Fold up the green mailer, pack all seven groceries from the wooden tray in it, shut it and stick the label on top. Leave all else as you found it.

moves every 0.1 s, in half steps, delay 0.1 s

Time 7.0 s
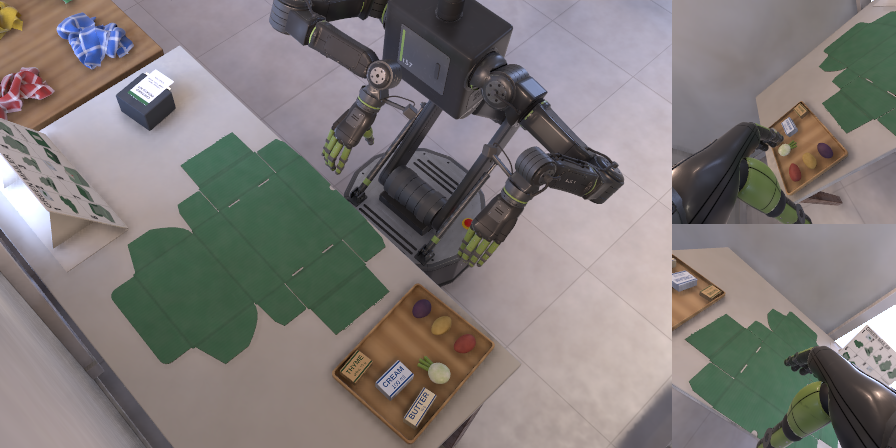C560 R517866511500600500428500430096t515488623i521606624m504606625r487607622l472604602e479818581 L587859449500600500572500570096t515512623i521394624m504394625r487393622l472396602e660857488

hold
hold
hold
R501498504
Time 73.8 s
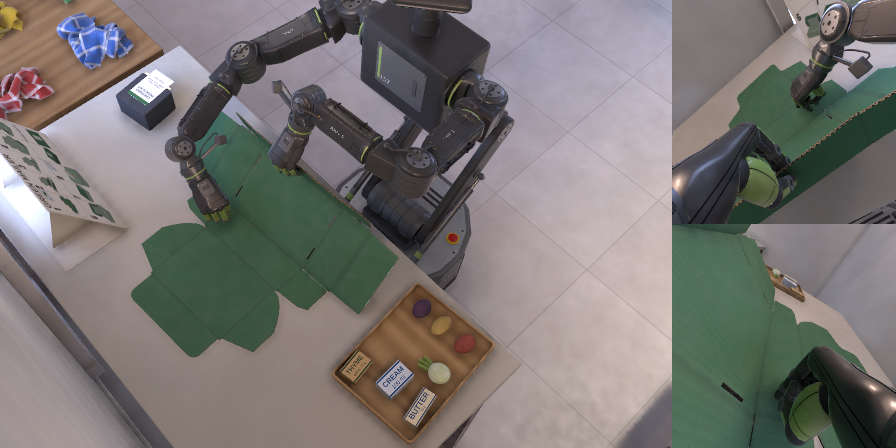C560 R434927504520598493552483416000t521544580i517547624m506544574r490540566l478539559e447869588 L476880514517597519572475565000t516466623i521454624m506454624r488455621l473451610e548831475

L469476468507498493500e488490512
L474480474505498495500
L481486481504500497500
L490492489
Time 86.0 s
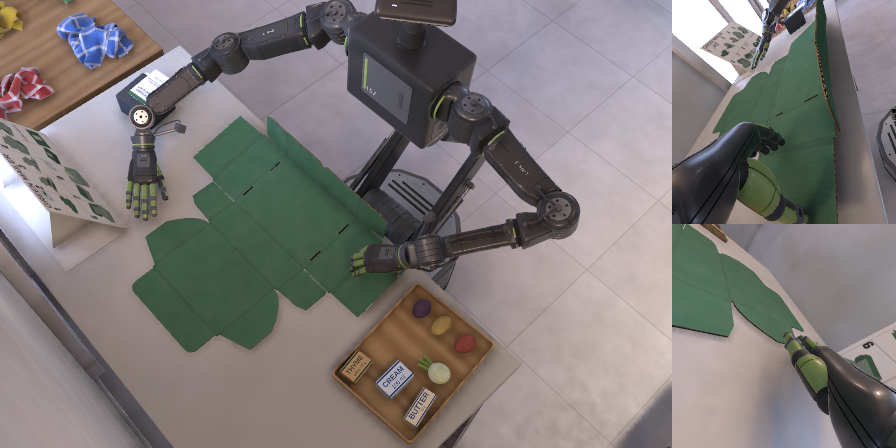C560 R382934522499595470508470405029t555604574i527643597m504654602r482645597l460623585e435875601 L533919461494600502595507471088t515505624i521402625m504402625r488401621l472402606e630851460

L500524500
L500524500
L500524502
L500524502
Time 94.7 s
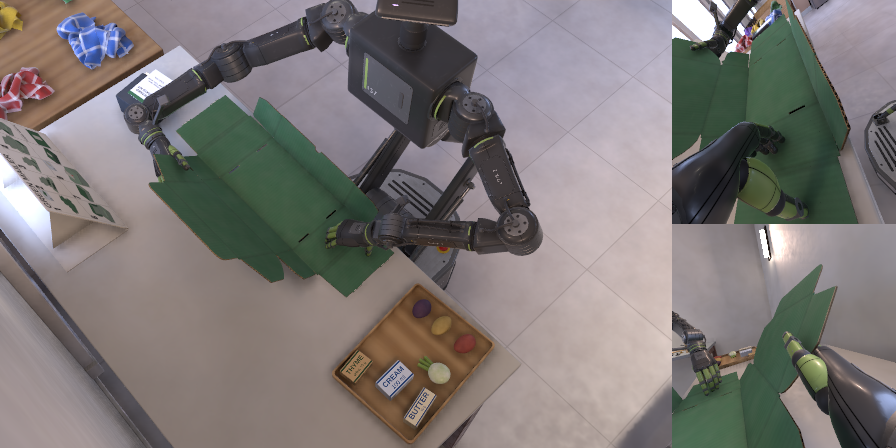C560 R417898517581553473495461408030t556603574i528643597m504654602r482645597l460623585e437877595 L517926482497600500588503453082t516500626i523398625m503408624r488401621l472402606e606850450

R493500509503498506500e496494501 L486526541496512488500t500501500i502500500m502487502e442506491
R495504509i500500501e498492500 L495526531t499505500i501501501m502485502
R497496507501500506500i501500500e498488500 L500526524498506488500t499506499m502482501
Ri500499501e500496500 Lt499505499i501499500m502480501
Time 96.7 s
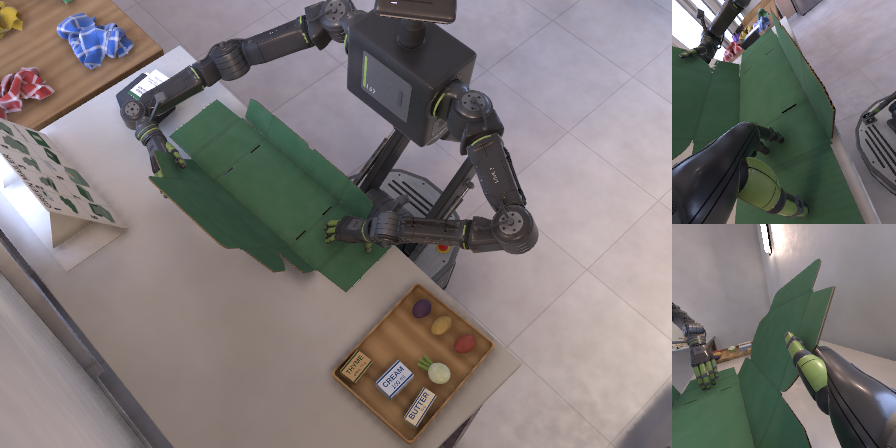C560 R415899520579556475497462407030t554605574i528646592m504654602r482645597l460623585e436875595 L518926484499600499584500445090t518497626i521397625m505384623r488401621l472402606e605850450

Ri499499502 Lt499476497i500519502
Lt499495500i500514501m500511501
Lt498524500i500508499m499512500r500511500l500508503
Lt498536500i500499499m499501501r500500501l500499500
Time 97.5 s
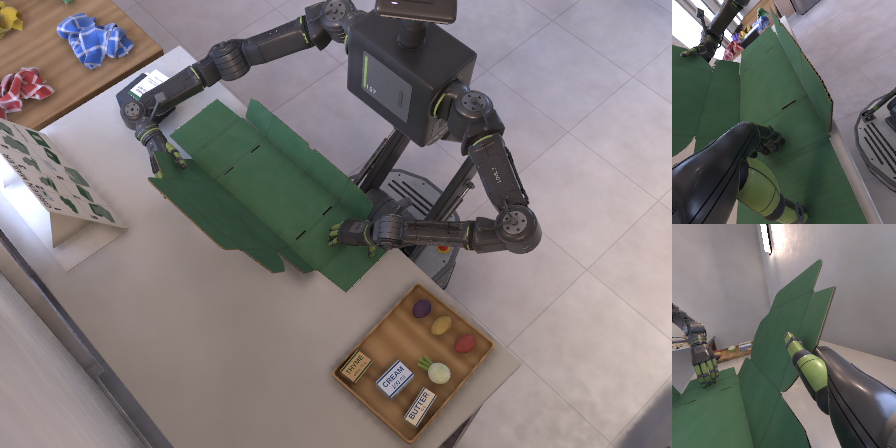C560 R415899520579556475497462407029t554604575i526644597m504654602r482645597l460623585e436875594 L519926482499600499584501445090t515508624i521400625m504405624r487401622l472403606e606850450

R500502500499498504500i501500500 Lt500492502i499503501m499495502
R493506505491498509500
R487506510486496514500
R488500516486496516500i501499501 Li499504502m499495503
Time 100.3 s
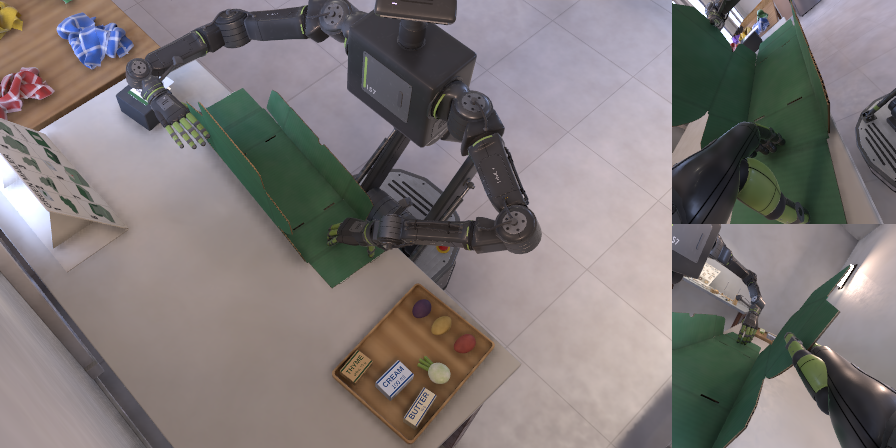C560 R414898547545582465548445432029t553604574i527643597m504654602r482645597l460623585e437874622 L519926482498600499583501445087t515505624i521401626m501404625r487401621l472403606e606851450

R507494517500502500500 Lm501515502
R509494529498504502500 Lt499498500m501514503
R514496538496504503500 Li499500499m502514503
R521498541 Lm502513503
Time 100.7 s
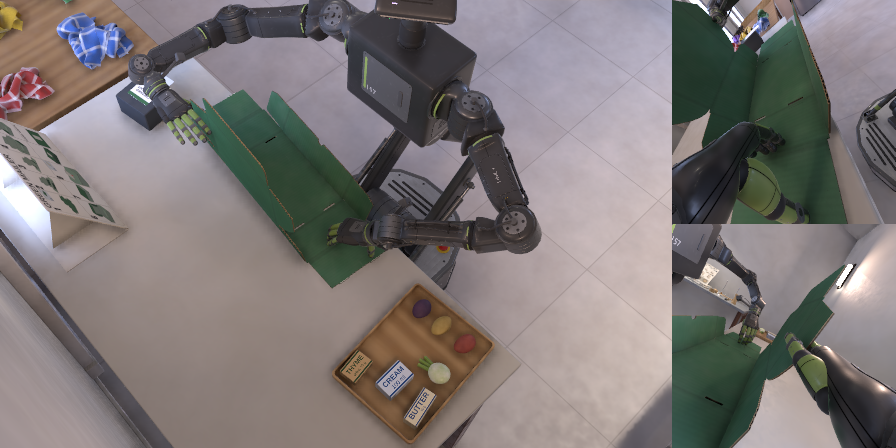C560 R415897551543582464547445431029t553605574i527644596m504654602r482645597l460623585e438873627 L519926482498600499584501445088t516505624i521402626m502404625r487401621l472403606e606851450

R523500543499500504500i503501500
R525500541497500507500 Lm502513503
R525502541499498508500t499500499 Lt498498500i501500500
R523502541500496510500t502500500i502499501e517468546 L515534494m502512503
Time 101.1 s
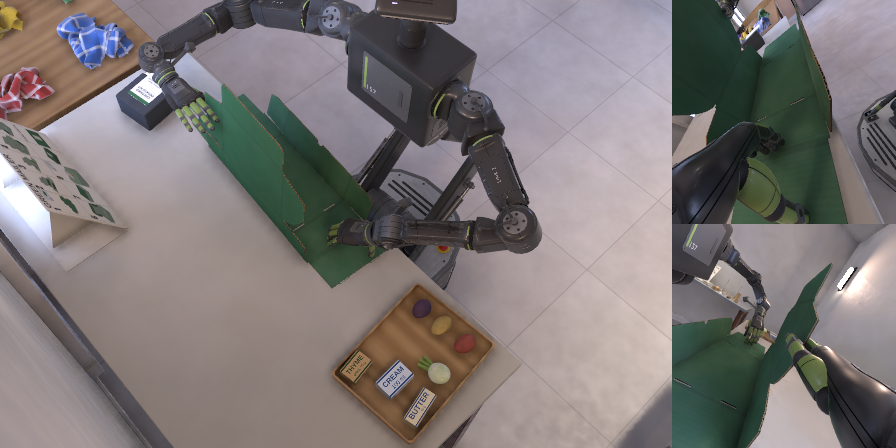C560 R419897560540583462547445431029t552605574i528645595m504654602r482645597l460623585e442870640 L519926482497600499584502446087t516505624i520402625m503403625r487401621l472403606e607851450

R520502537498494512500t504499500e514466540
R516504526500494510500i501499501 Lm501512503
R510502511 Lt497498501m501511503
Ri500499501
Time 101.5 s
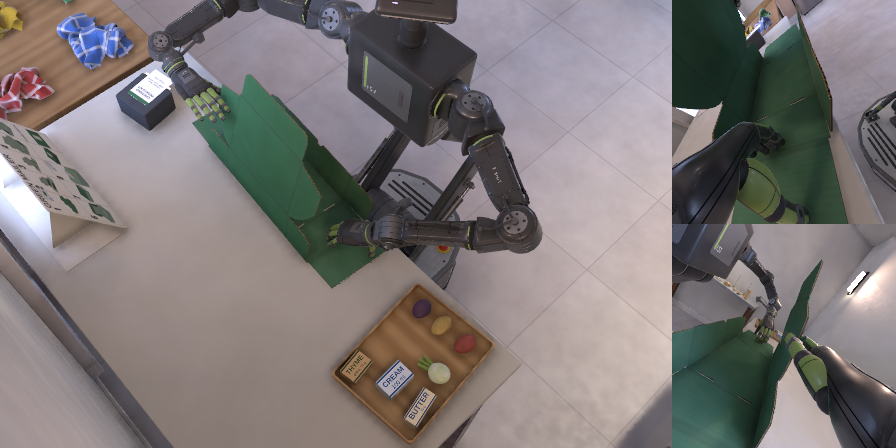C560 R423898569535586462554449433030t555604574i528645595m504654602r482645597l460623585e445864649 L519926482497600499584502446087t516505624i521402625m504403625r487401621l472403606e607851450

R500500498500498500500
Lm501510502
Ri501499501
Lt496499500
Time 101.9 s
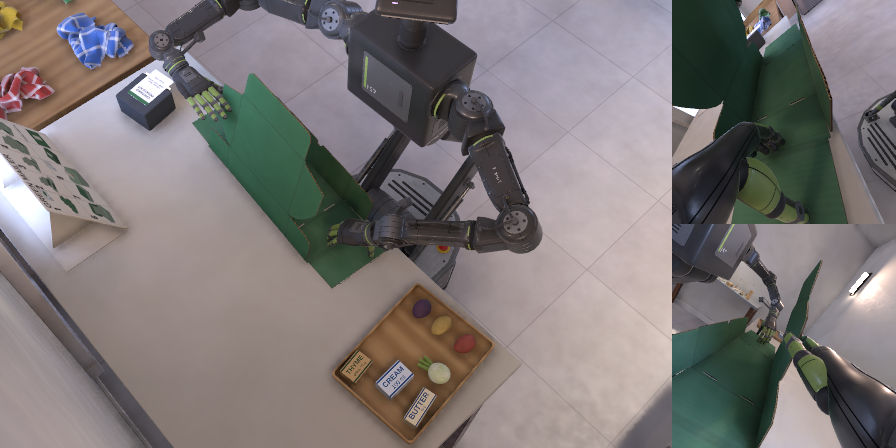C560 R424898569535586463554449433030t555604574i527644596m504654602r482645597l460623585e446864649 L519926482497600499584502446087t516504625i521402625m504403625r487401621l472403606e607851450

Ri501498502 Lm501509502
R499500496
hold
Lt496499499m502508502
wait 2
R508502513499496506500i500499501 Lm502508503
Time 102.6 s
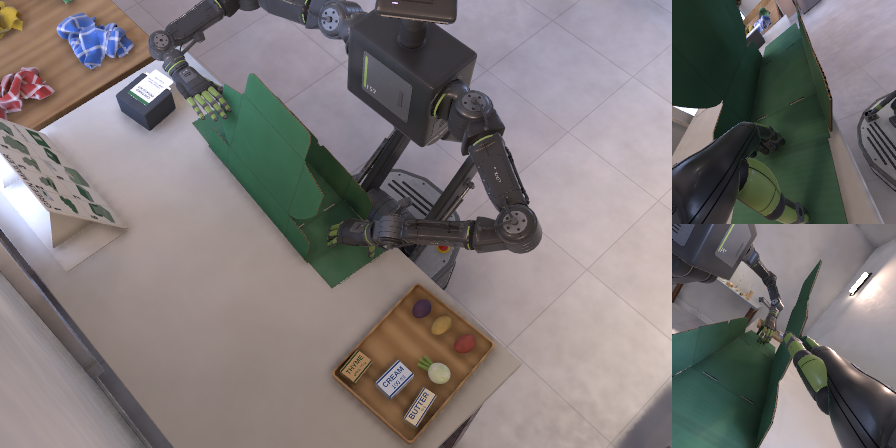C560 R423898569535586463554449433029t555604574i527643597m504654602r482645597l460623585e446864649 L519926482498600499584501446087t516505624i521402625m504403625r487401621l472403606e607851450

R516504526498492512500 Lm501507503
R520508527499490516500
R519510521499488518500
R519514519499488516500i502499501
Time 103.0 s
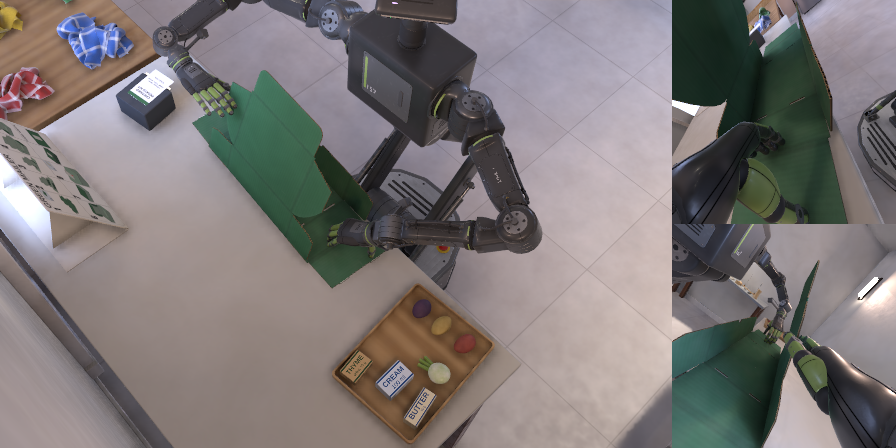C560 R426899574530588463561453437029t555604574i526643597m504654602r482645597l460623585e448860653 L519926482498600499584501446087t515505624i521402625m504402625r487401621l472403606e607851450

R519516519499488516500
R519518517500488514500 Lm502507504
R521520515502490510500 Lt497499501
R520522511503490508500
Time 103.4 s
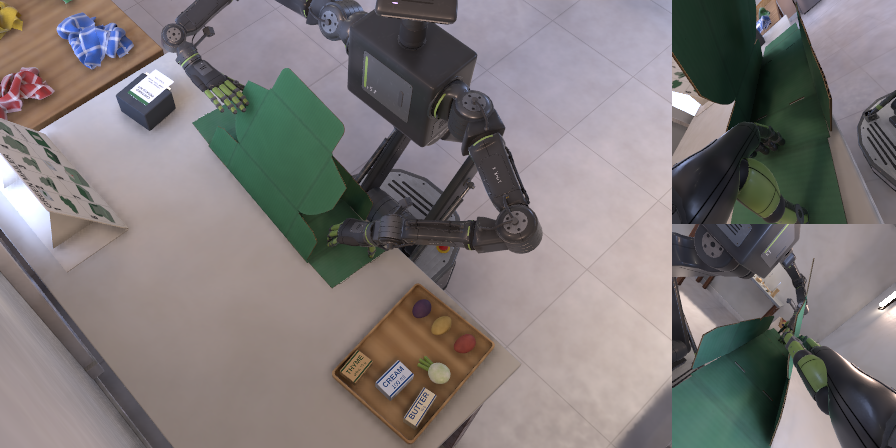C560 R430903579522591464572460443029t555604574i526643597m504654602r482645597l460623585e450854657 L519926482498600499584501446087t515504624i521402625m504402625r487401621l472403606e607851450

R516522510503492508500 Lm501506503
R513518508501492508500i501499502 Lt497500500
R511514504501494506500 Lt498500500
Ri501500501
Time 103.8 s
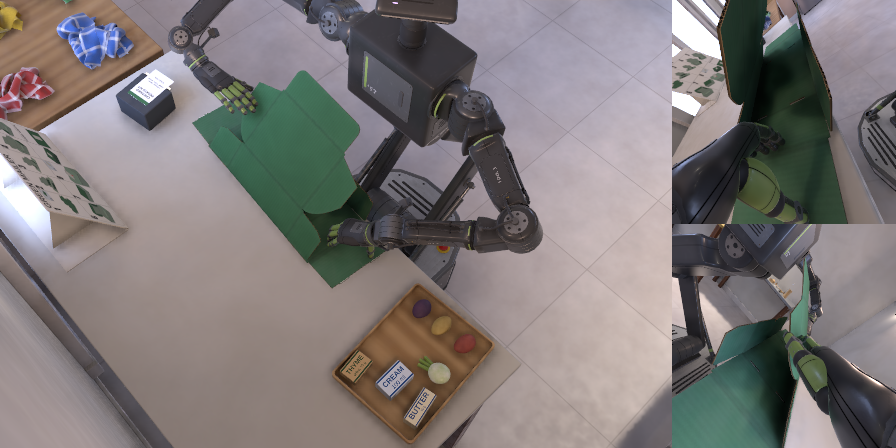C560 R434908582519592467577465447029t555604574i527643597m504654602r482645597l460623585e451851659 L519926482497600499584502446087t514504625i521402625m504402626r487401621l472403606e607851450

R502502498i501500500 Lt498501499
Ri501499501
Ri500496504 Lt499501499m501505502
R497496494i501501498
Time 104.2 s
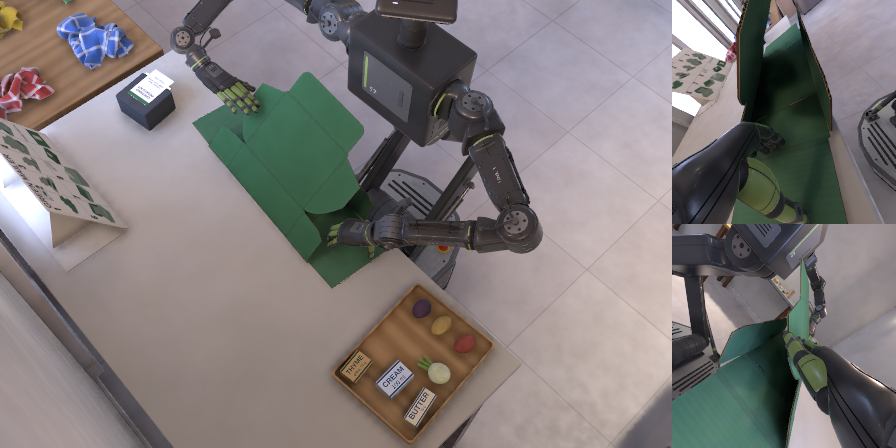C560 R434909583519593467578466448029t555604574i527642599m504654602r482645597l460623585e452850659 L519926482497600499584502446087t514505624i521402625m504402626r487401621l472403606e607851450

R490488489499504496500i501503496
R483478484499508492500i501505494 Lm501504503
R474472478498510490500i501504494
R470470474500512488500i501504494 Lt500501500
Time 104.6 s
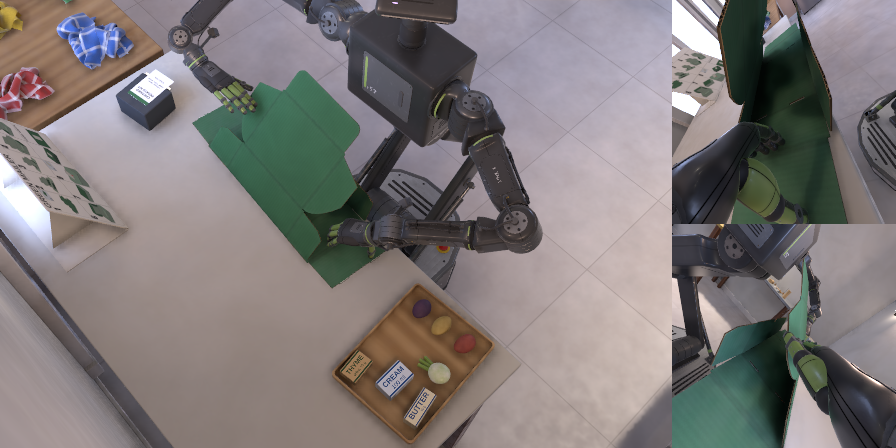C560 R432906581520592466575463446028t555604574i527641601m504654602r482645597l460623585e451851658 L519926482497600499584501446088t514505624i521402625m504402625r487401621l472403606e607851450

R465472471501516482500i500503494
R463476467503518479500i500503494
R460478466503516479500i500503494
R456480464505514481500i501503494 Lt501501500
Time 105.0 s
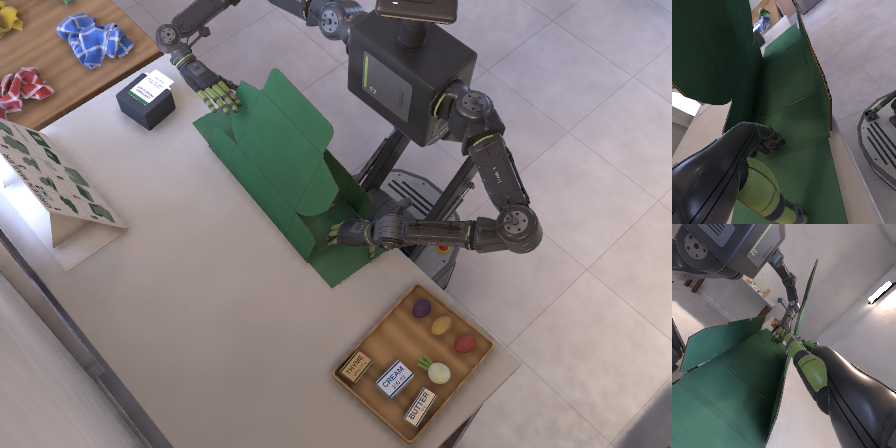C560 R426900576528589464564454438029t555604574i527642599m504654602r482645597l460623585e448859654 L519926482497600498584501446088t514505624i521402625m504402625r487401621l472403606e607851450

R454486463507512483500i501502494 L514534496498500486500m501503503
R449492461508512487500i501503494
R445500460506512489500i500501498
R443506460507512493500i500499502e471516434
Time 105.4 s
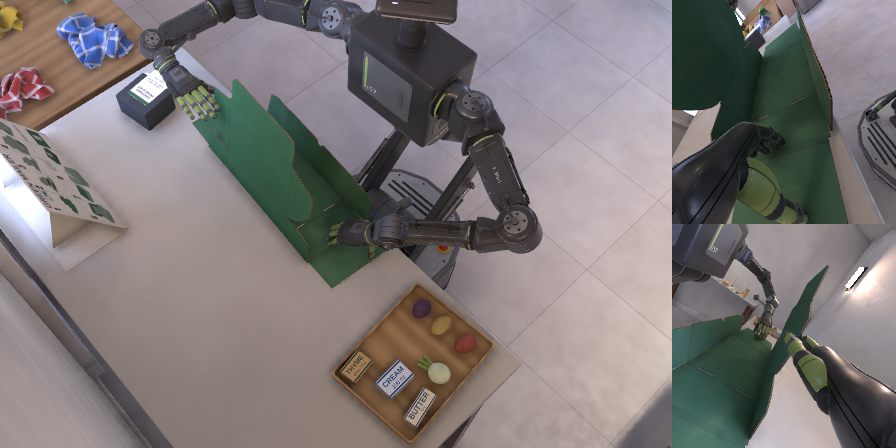C560 R416897569536586464551450430030t555604574i527644594m504654602r482645597l460623585e443868643 L519926482497600498584501446088t514505624i521402625m505402625r487401621l472403606e607851450

R446514462507512495500e476508435 Lt501501500m500503503
R448520468508512497500i500498503e478506437
R453524471506510497500e483504440
R458526476506510499500 Lm499502503
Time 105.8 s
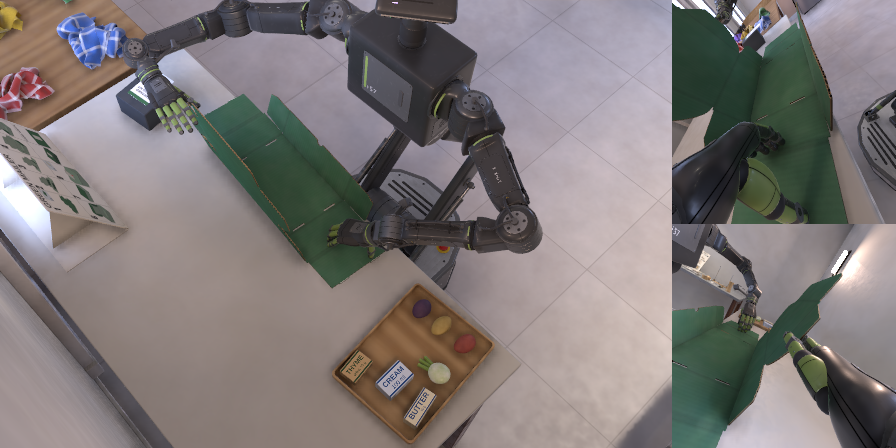C560 R404900561538586465541451423029t555604574i527644596m504654602r482645597l460623585e438871628 L519926482497600499584501446088t515505624i521402625m505402625r487401621l472403606e607850450

R462526480506508499500
R469526483508506499500
R481524493512506502500 Lt502502500
R493522505519506503500
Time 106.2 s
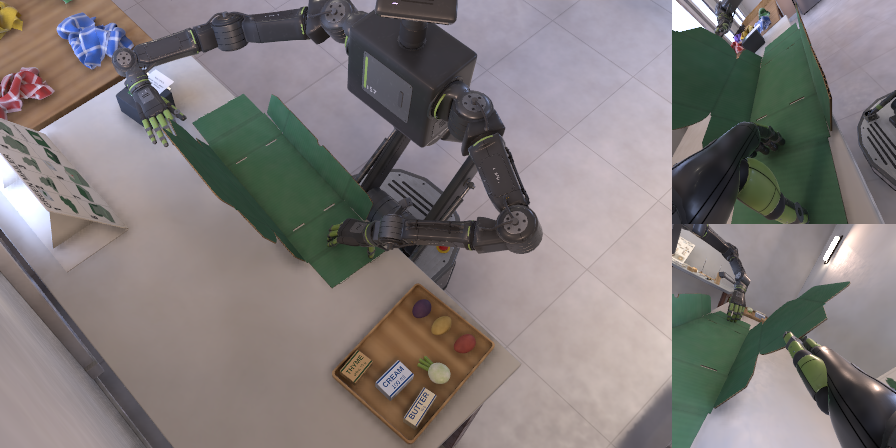C560 R396905557538586467536453419029t555604574i527644597m504654602r482645597l460623585e435871615 L519926482497600499584501446088t514505625i521402625m504402625r487401621l472403606e607851450

R498526514525506502500
R501532518529508502500 Lm499501503
R508538523531506501500
R513544528531504503500 Lt502501499
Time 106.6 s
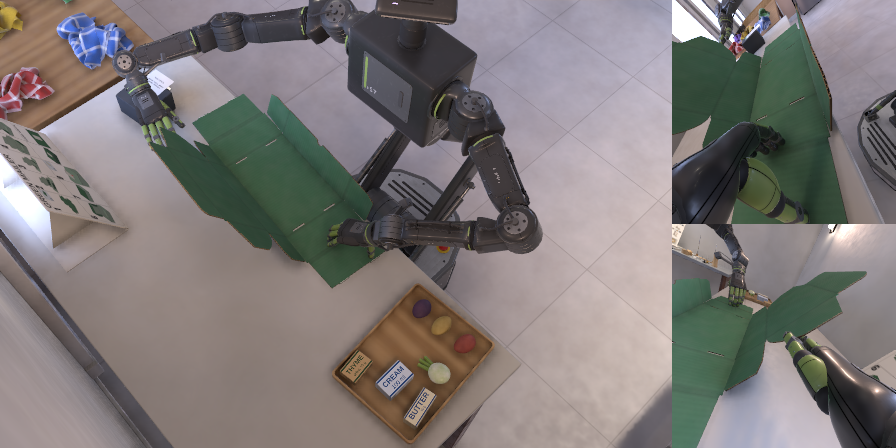C560 R395912560535591480532468411029t555604574i527644597m504654602r482645597l460623585e435871617 L519926482497600499584501446088t515505625i521402625m504402625r487401621l472403606e607851450

R519548531531502505500
R522550535529500506500
R518540527523500505500
R512524514514500502500
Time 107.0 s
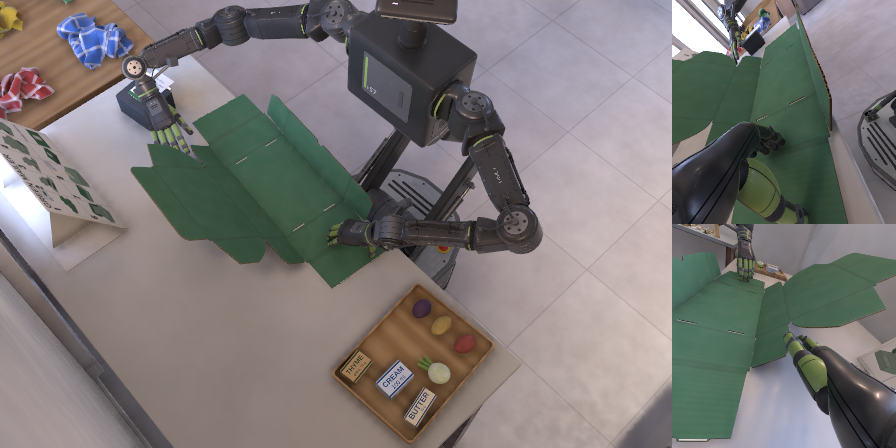C560 R398922569532595501531491405029t555604574i527644597m504654602r482645597l460623585e436872624 L519926482497600499584502446089t515506624i521402625m504402625r487401621l472403606e607851450

R507514505 Lm499500502
R502504500i502498502 Lm499500503
Lt502500501
Ri502498502
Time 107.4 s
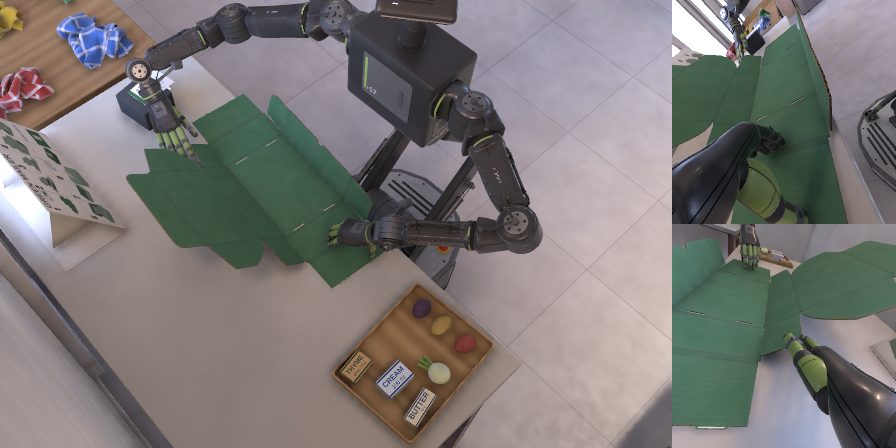C560 R400926571532595507531497405030t555604574i526644596m504654602r482645597l460623585e437872626 L519926482497600499584502446089t515506624i521402625m504402625r487401621l472403606e607851450

hold
Ri501499501
Ri501499501 L514530496
L512520496
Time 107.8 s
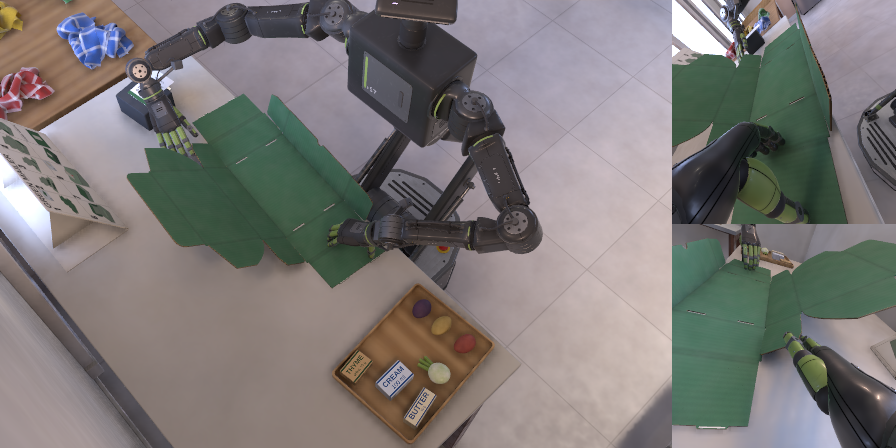C560 R400926571532595507531497405029t555604574i527643597m504654602r482645597l460623585e437872626 L519926482497600499584501446088t515505625i521402625m504402625r487401621l472403606e607851450

Ri501499501 L508506497t502500500m500500503
L504494499m500501502
L498482502t499500499
L488470512t498500500
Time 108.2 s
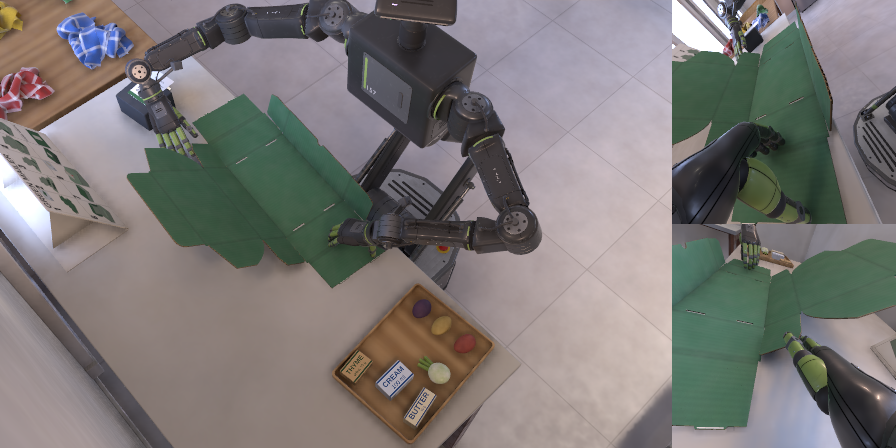C560 R400926571532595507531497405028t555604574i527642598m504654602r482645597l460623585e437872626 L520925481502600499584498446089t517505625i521402625m503400627r487401621l472403606e607850450

R502496502500500502500i500502499e500500502 L476460526m501501499e467476493
Re498494502 L462462544500496500500t499500500m501500498e448474492
Ri499501499 L452468556500492502500
Ri499501499 L445480563500490502500
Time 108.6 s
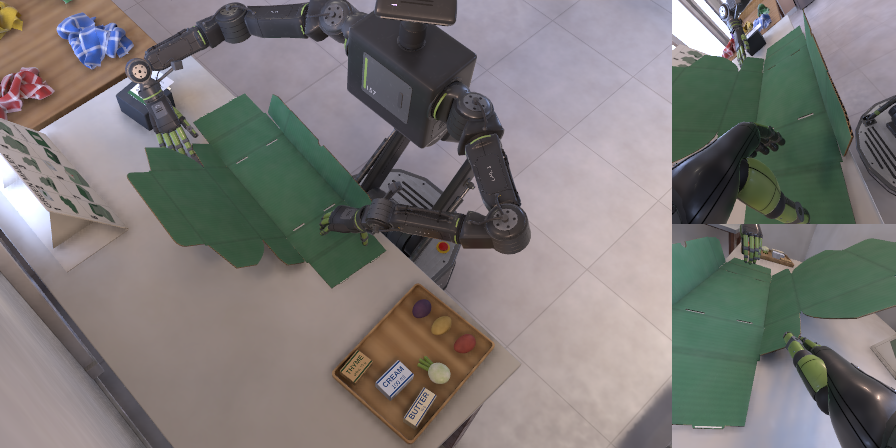C560 R400926571531595508531497405029t555604574i527644597m504654602r482645597l460623585e437872626 L513918488503600498585497448088t515505625i521402625m504402626r487401621l472402606e600846448

Ri500501498 L441490564503490504500
Ri500500499 L441496566503488504500
L441498566503488504500
R504498499i500499500 L442500568503488504500
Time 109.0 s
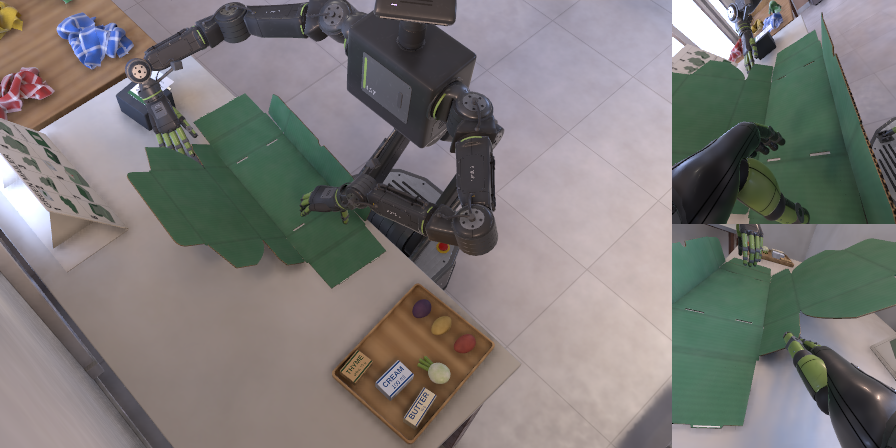C560 R399926571531595507531497405029t555604574i526642599m504654602r482645597l460623585e437871626 L500916502501600499589499454088t515505624i521402625m504401626r487401621l472402606e582846448

Ri500499500 L444502567503488506500e411520516
Ri500499500e500502498 L444502567501488506500e415524523
Ri501504495 L445506565501490504500e416530529
L449522561503492504500e422540534
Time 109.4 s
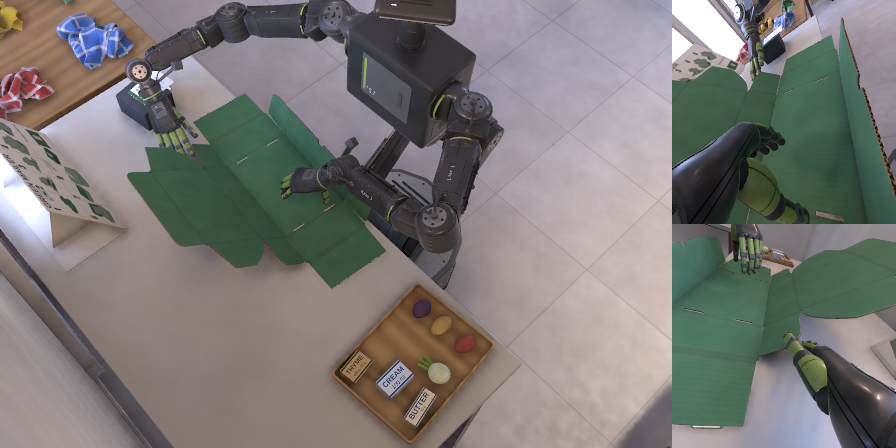C560 R400926571531595507531497405027t555604574i526638603m504654602r482645597l460623585e437872626 L486916517498600500593502462088t515505624i521402625m504401626r487401621l472402606e562850451

L454536554
L468534539500498502500
Ri500499500 L481528523
Ri500503496 L493520509
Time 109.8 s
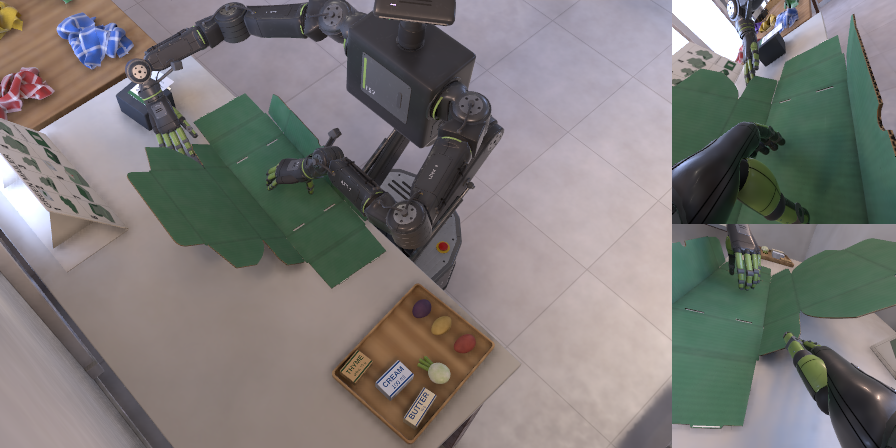C560 R399926571531595507531497405028t555604574i527641600m504654602r482645597l460623585e437872627 L477923527498600501594502465088t515505624i521402625m504401626r487401621l472402606e548858458

L503518504
L504516499
L504518499
Ri500499500 L506524499
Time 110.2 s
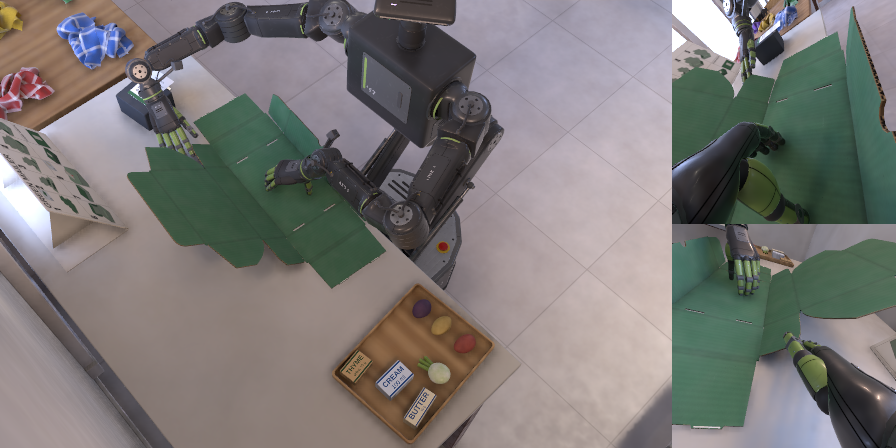C560 R400926571531595507531497405028t555604574i526641600m504654602r482645597l460623585e437872627 L476926528497600501594503465090t515506624i521402625m504401626r487401621l472402606e547861459

Ri501503496 L508530497
Lt501496501m500499500
Ri501505493 L510530496
Ri501504494 Lt501494501
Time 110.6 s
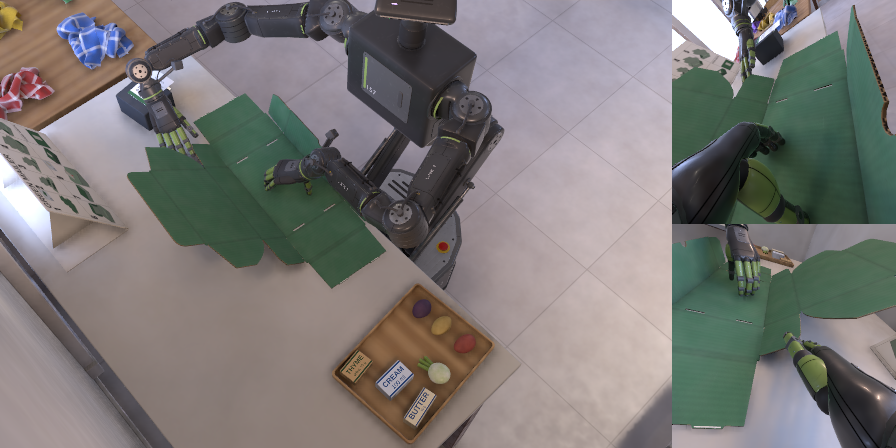C560 R400926571531595507531497405028t555604574i526640601m504654602r482645597l460623585e437872626 L476926528497600501594503465091t514508624i521402625m504403625r487401621l472402606e546862460

Ri501504494 Lm500498501
R504498499i500499500 Lt502493501
R511502506i500501498 Lt502492502
R519504515i501502497 Lm500497501
R527492520496498503500 Lt502491502
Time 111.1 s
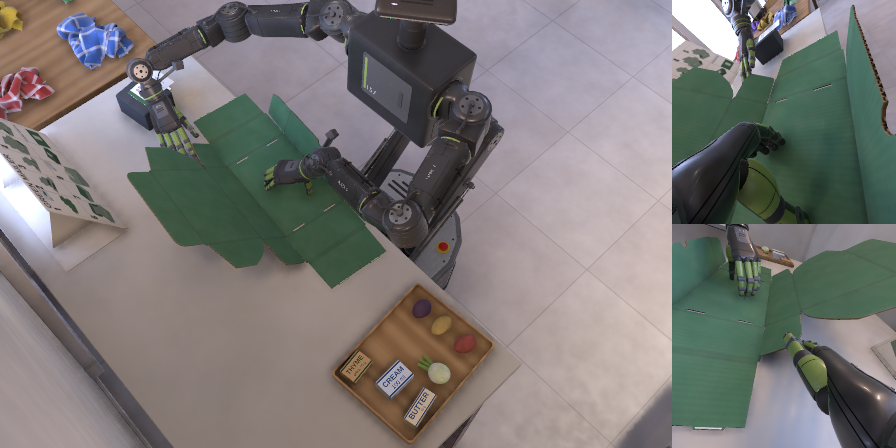C560 R401926571531595507531497405027t555604574i526639602m504654602r482645597l460623585e437872628 L476926528498600500594502465091t514508623i521402625m504402624r487401621l472402606e546862460

R533478519493494505500 Lt502491502
R537474515489492506500i501504494 Lm501497502
R534478509486494504500 Lt503490503
R529482504484494504500i502504493 Lt503489503
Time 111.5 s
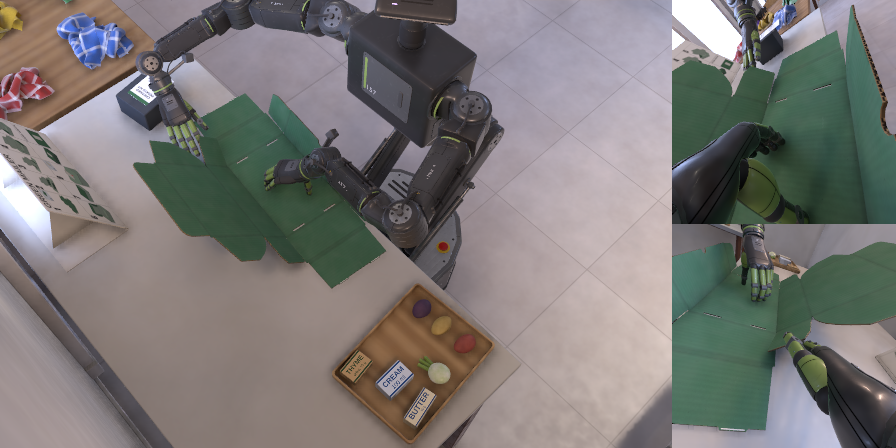C560 R407924575528596504534494406028t555604574i526640601m504654602r482645597l460623585e441869638 L476926528498600500594502465090t514507624i521402625m504402625r487401621l472402606e546861460

R526486498485494506500i502504493
R525488490483494507500i502504493
R526490484481494507500i502505492 Lt503489501m500497501
R527492478479496507500i503506491
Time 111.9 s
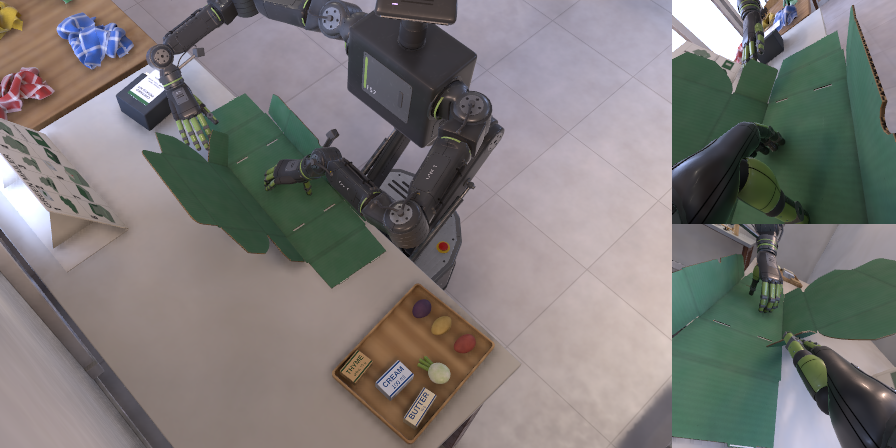C560 R413921575523597494539485409028t555604574i526642599m504654602r482645597l460623585e444866646 L476926528497600500594503465090t515507625i521402625m504402625r487401621l472402606e546862460

R529494475479498509500i503506490 Lt503488501
R530496473481498509500i502506489 Lm500497501
R528498471485500506500i502505490 Lt503487502
R526502470486504504500i500502497
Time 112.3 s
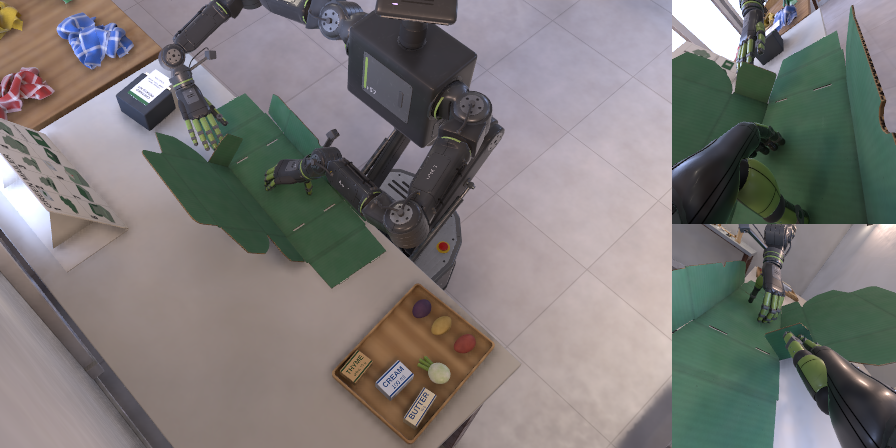C560 R419919570517596480542474413030t555604574i528646594m503652603r482645597l460623585e447863651 L476926528497600500594503465090t514507624i521402625m504401625r487401621l472402606e546862460

R524506470486504504500i499499501
R520508471488504504500i498498503 Lt504486502
R514508472492504503500i499499501m502501498 Lm501497501
R512508476494504503500m502501498
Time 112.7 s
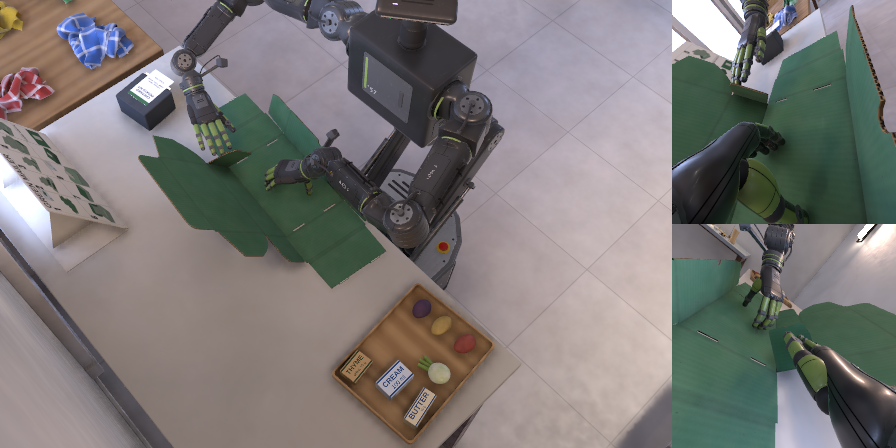C560 R424920563513595470540467414030t555604574i527645595m504653603r482645597l460623585e448863653 L476926528497600500594503465090t514507624i521402625m504401625r487401621l472402606e546862460

R509506482
R504504489498500500500i500502498 Lt504485503
Ri500502498m500500501
hold
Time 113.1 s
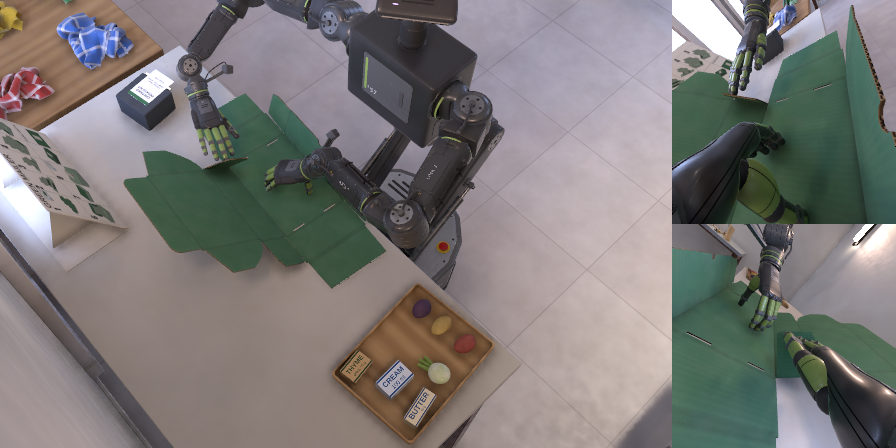C560 R425922559512594467539465415029t555604574i527643597m505654601r482645597l460623585e448864652 L476926528497600500594503465090t515506624i521402625m504401626r487401621l472402606e546861460

Ri500501499
Lt504485502m500498500
hold
Lt504484502
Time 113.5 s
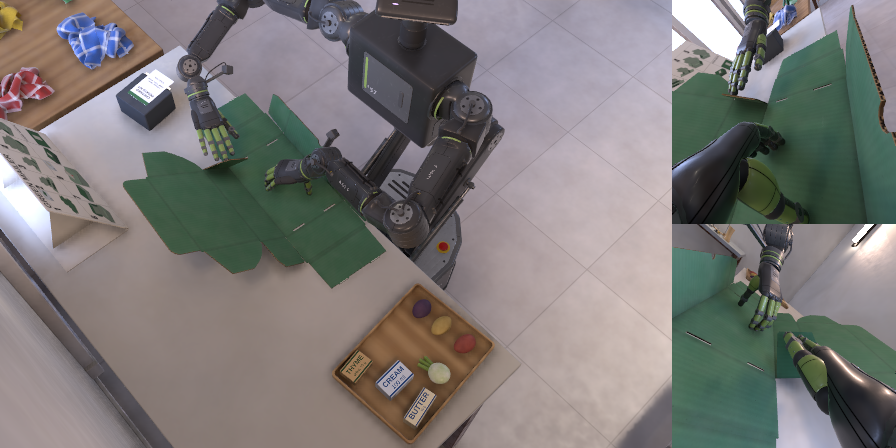C560 R425922559512594467539465415030t555604574i527645595m505654602r482645597l460623585e448864652 L476926528498600500594502465089t515506624i521402625m504401625r487401621l472402606e546861460

R498500500
Rm499500500 Lt505484502
hold
hold
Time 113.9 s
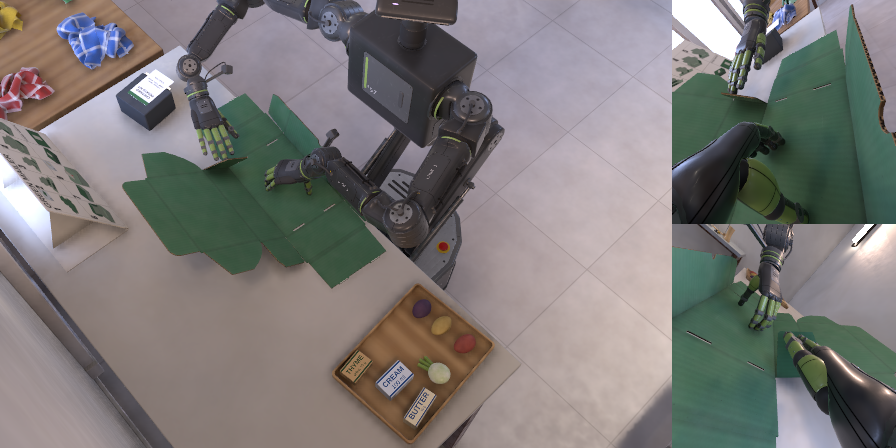C560 R425922560512594467539465415030t555604574i527645595m504654602r482645597l460623585e448864652 L476926528498600500594502465089t514506624i521402625m504400625r487401621l472402606e546861460

Rm500500499 Lm501499501
R498500500
R488498514
R478498530m501499500 Lm501500502
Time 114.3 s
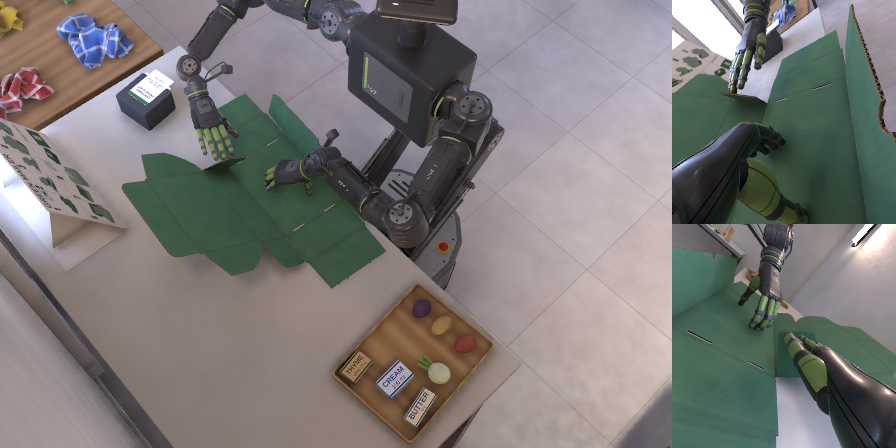C560 R425922560512594467539465415031t555604574i527645595m504654600r482645597l460623585e448864652 L476926528498600500594502465089t515506624i521402625m504400625r487401621l472402606e546861460

R472496539
R469494545502500500500m501499501
R471490559508500497500m500499502 Lm500500501
R479486572511498494500m500500501
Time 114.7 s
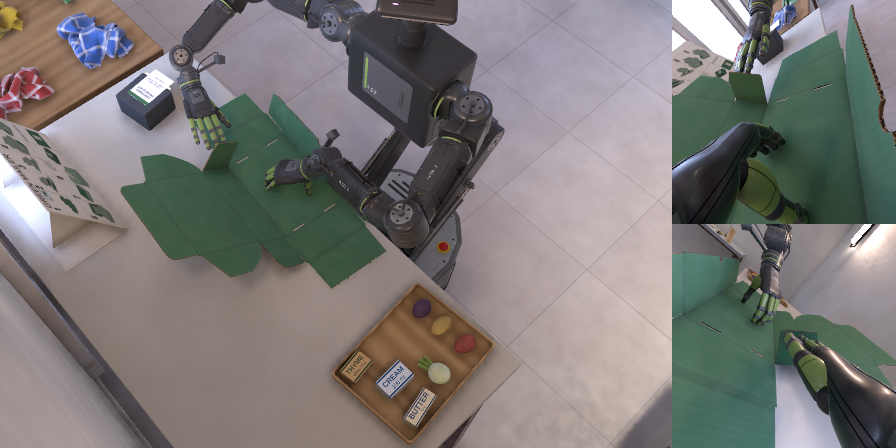C560 R419921570512594467539465415030t555604574i527645595m505653601r482645597l460623585e449861654 L476926528497600500594502465089t515506624i521402625m504401626r487401621l472402606e546861460

R498480579517496491500
R518478578522496488500
R532478576526494486500
R536480573528494484500 Lt505483502
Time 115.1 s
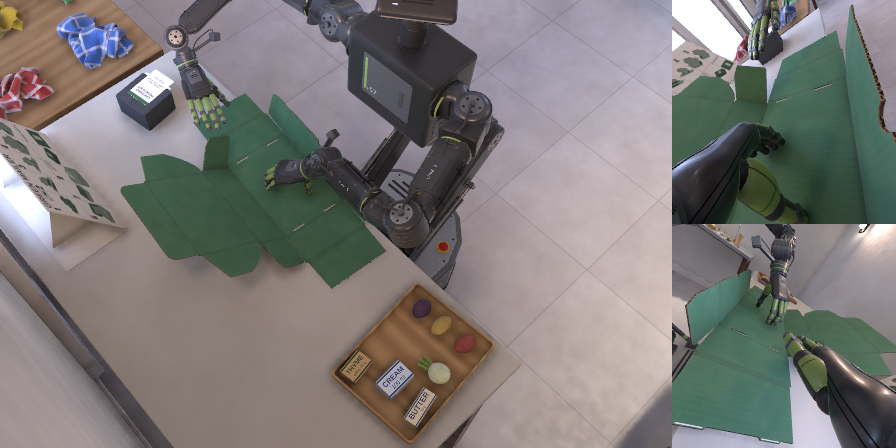C560 R420917588519596481539474412030t555604574i527645595m505653602r482645597l460623585e451852658 L476926528498600500594502465090t515506624i521402625m504401625r487401621l472402606e546861460

R537482571528496486500 Lm500500501
R537482567526496486500e518456513
R542482564524496486500e520458513 Lm500501501
R548486563522496486500
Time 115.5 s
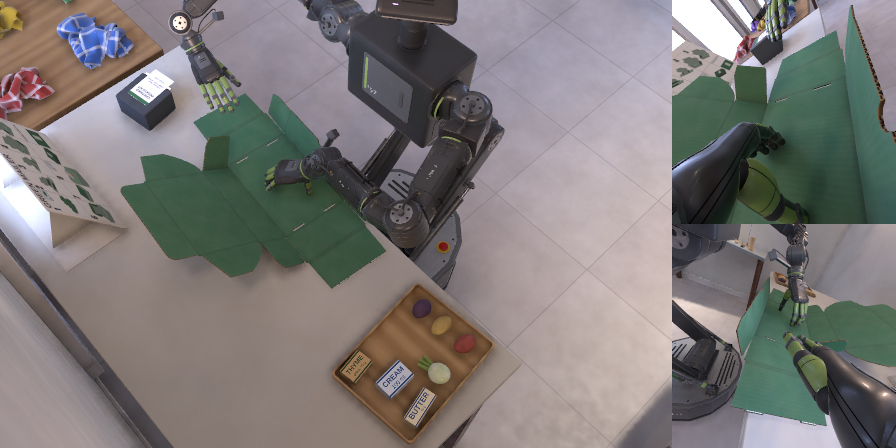C560 R428913604530596500540488409030t555604574i527645595m505653602r482645597l460623585e455840662 L476926528498600500594502465089t515506624i521402625m504401625r487401621l472402606e546861460

R558494560521498489500
R567502552519500491500
R572502547517500491500
R575502543515500492500
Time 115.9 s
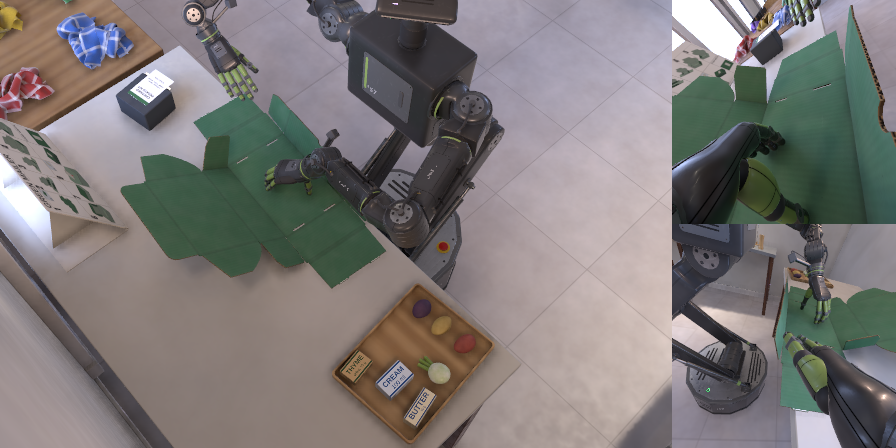C560 R442912618536592514541498409030t555604574i527645595m505653602r482645597l460623585e461829664 L476926528498600500593502465089t515506624i521402625m504401625r487401621l472402606e546861460

R579504536513500494500 Lm501502501
R581510526513500494500
R582516504509502495500
R578524482506502497500m499500500
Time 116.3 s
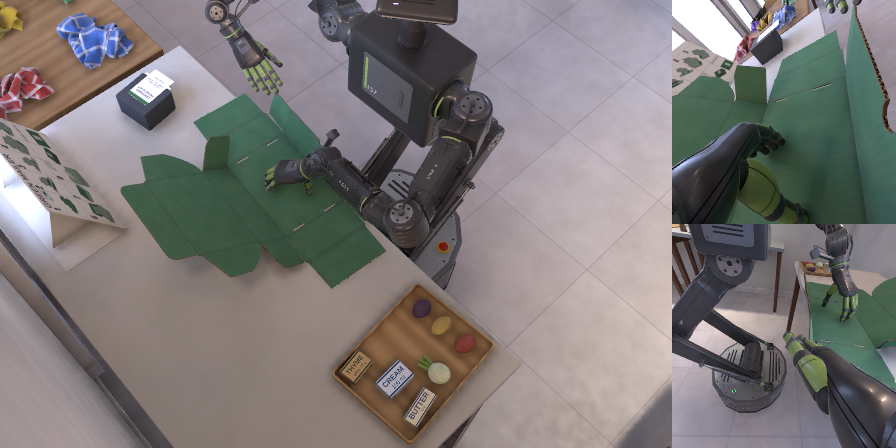C560 R460914625541588523541505409030t555604574i527645595m505653602r482645598l460623585e467818665 L476926528498600500594502465089t515506624i521402625m504401625r487401621l472402606e546861460

R575526462e493494493 Lt506483502
R569526459
R551520466
R531512477 Lm501503501
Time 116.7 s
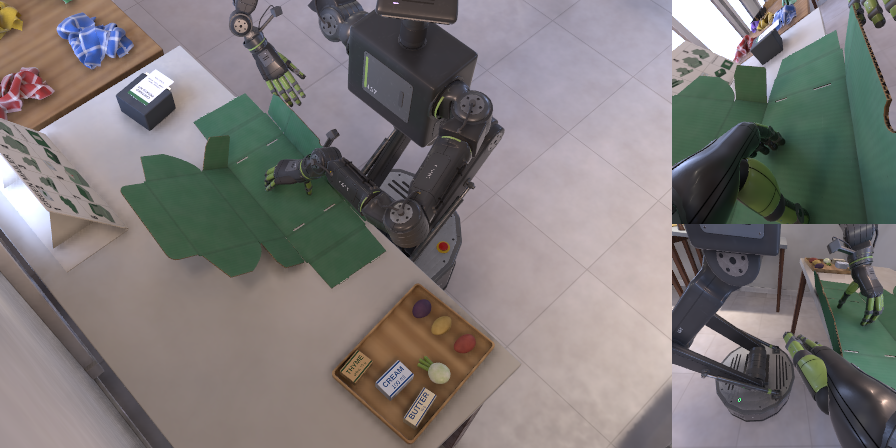C560 R476919619541588525540507409030t555604574i527645595m504653602r482645597l460623585e467817664 L476926528498600500594502465089t515506624i521402625m504401625r487401621l472402606e546861460

R505502483
R485494484
R465488481500500498500
R452484475 Lt505482502
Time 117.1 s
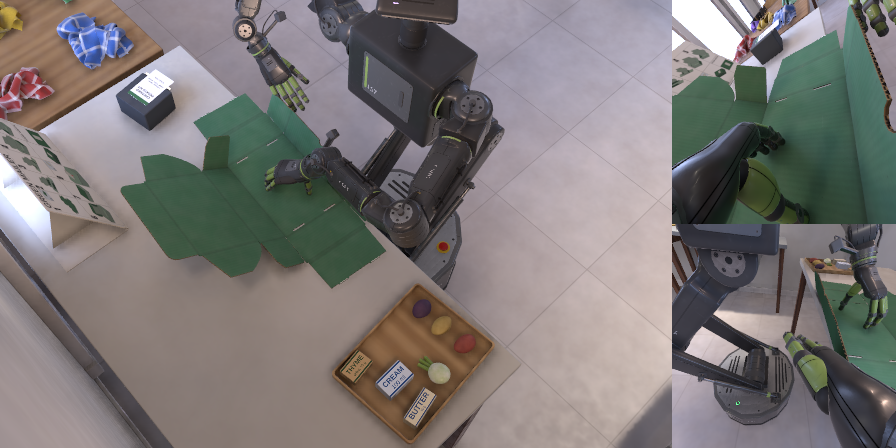C560 R476920616541588524540506409030t555604574i527645595m504653602r482645597l460623585e466818664 L476926528498600500594502465089t515506624i521402625m504401625r487401621l472402606e546861460

R442484466501498496500
R439486461503498495500l500500501
R440490465503498495500 Lm500504501
R443494472503498493500
